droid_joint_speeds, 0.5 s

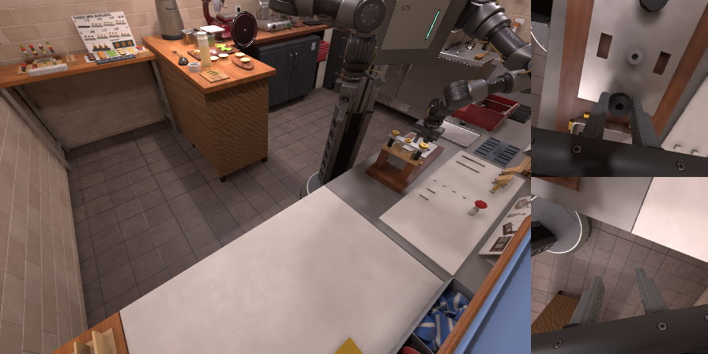R joints 112 54 -111 124 -80 9 96, 432 -350 1182, 0 0 -100, 89 -45 0, 42. L joints 72 15 -116 116 -69 -29 136, 335 127 926, -1 0 -100, 80 60 0, 27. Torso joints 935. Base. Camera 1112 -696 1580, -70 8 -71, 10 99 0

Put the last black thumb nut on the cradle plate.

[0.00, 0.00, 0.00, 0.00, 0.00, 0.00, 0.00, 0.62, -0.02, 0.00, 0.00, -0.04, 0.02, -0.01, -0.04, 1.00, 0.000, 0.000, 0.000, 0.000]
